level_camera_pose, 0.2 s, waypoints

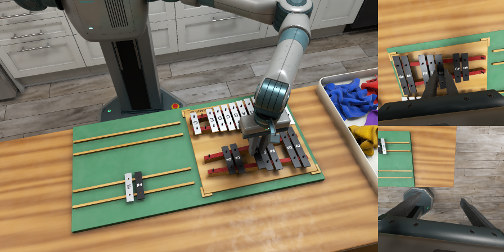R -659 586 576, 0 100 0, -100 0 -6, 128. L 183 837 490, 0 100 0, -98 0 -20, 21. Base. Camera 1727, -3 82 57, 100 3 0
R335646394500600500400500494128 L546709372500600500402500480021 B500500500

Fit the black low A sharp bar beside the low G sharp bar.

R335647394500600500400500494128 L546709373500600500402500480000 B500499500
